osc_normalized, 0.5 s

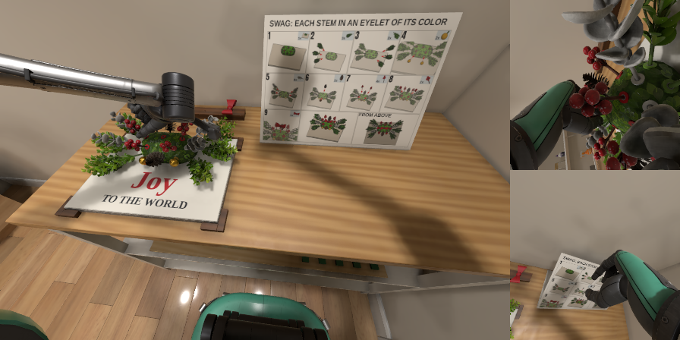R 593 -5 1194, 9 -2 -100, 93 -34 9, 10, tips 15 29 125, 15 65 126, 6 44 75, -10 40 66, -22 39 60. L 520 339 884, -21 77 -60, -96 -29 -3, 0, tips 14 -35 125, 17 -52 126, 7 -43 68, -10 -41 60, -21 -40 54. Base. Head 6 36. Camera 206 9 1157, 61 9 -79, 10 -99 -3

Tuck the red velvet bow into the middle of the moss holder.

[0.000, 0.000, 0.000, 0.000, 0.000, 0.000, 0.78, 0.000, 0.000, 0.000, 0.000, 0.000, 0.000, 0.000, 0.000, 0.000, 0.000, 0.000, 0.000, 0.000, 0.000, 0.000, 0.004, 0.000, 0.003, 0.000, 0.000, 0.000, 0.93, 0.006, 0.006, 0.000, -0.003, -0.027, -0.004, 0.000, 0.000, 0.033, -0.005, 0.002, 0.022, -0.003, 0.000, 0.019, 0.000, 0.000, 0.000, 0.000, 0.000]
